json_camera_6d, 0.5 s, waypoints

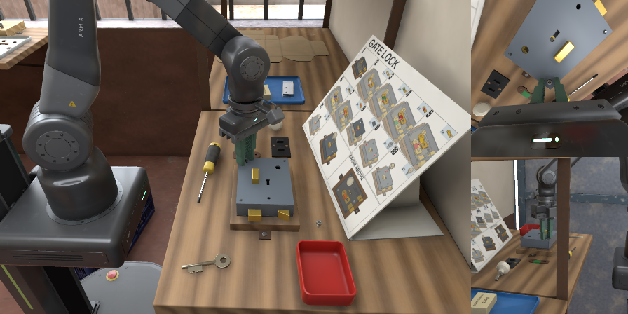R 22 0 778, 1 80 60, -72 43 -55, 18. Camera 537, -1 -80 -60
{"arm": {"position": [0.022, 0.000, 0.778], "rotation": [0.698, 0.424, -0.577, -0.716, 0.426, -0.554], "gripper": 0.018}}

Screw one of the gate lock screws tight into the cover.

{"arm": {"position": [0.023, 0.000, 0.777], "rotation": [0.938, 0.194, -0.288, -0.347, 0.564, -0.749], "gripper": 0.000}}
